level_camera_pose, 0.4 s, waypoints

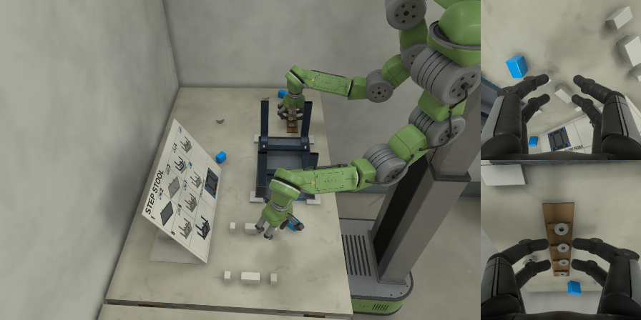R 198 977 1239, 2 97 24, -100 0 8, 31, tips 18 -24 131, 18 24 130, -18 23 131, -18 -23 131. L 66 932 618, -12 99 12, -73 0 -68, 37, tips 18 26 146, 18 -27 146, -18 -26 146, -18 27 146. Base. Camera 1874, -3 71 70, 100 4 0
R550744560502597524400500508031t500500500i500500500m500500500r500500500 L517733404488599512427500432037t500500500i500500500m500500500r500500500 B500500500

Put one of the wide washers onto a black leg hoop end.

R549752560502597524400500508031i500500499r500501500 Lt500499500
